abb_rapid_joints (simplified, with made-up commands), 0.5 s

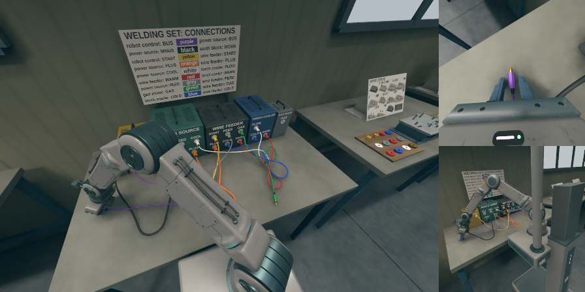R joints -39 47 16 92 -11 18 -10, 462 518 18, 17 40 -90, 92 -40 0, 29. Torso joints 513. Base. Camera 4 127 681, 71 -21 -67, -29 -96 0
MoveAbsJ [-38.6,46.7,16.0,92.0,-10.7,18.2,-9.9], v10, fine, tool0;
g_MoveTo 29.3;
Set_torso [513.3];
Set_base [0.0,0.0,0.0];

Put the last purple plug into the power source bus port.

MoveAbsJ [-38.6,46.7,16.0,92.0,-10.7,18.1,-9.9], v10, fine, tool0;
g_MoveTo 0.3;
Set_base [0.1,0.0,0.0];
